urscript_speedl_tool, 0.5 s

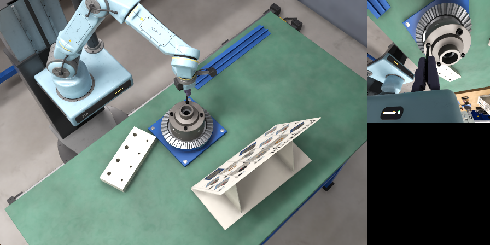R -35 1260 839, 0 100 0, 45 0 -89, 5. Base. Camera 1453, -3 87 49, 100 4 0

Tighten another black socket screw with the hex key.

speedl(in_tool([0.002, -0.004, 0.000, 0.00, 0.00, -1.86]), a=5)
rq_move(255)
set_base([0.000, 0.000, 0.000])
